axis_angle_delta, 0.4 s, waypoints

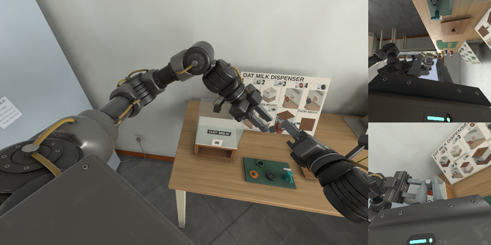R 552 4 321, 73 67 -14, 51 -67 -54, 14. L 548 61 301, 19 -80 -58, 98 11 16, 36. Base. Camera 115 49 655, 56 43 -71, 61 -79 0

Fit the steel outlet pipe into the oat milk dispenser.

right position: 0.0 0.0 0.0; rotation: 0.42 -0.83 0.38 0.1; gripper: 0.0
left position: 0.4 -2.0 -1.4; rotation: -0.04 -0.87 0.49 0.2
base: 0.0 0.0 0.0
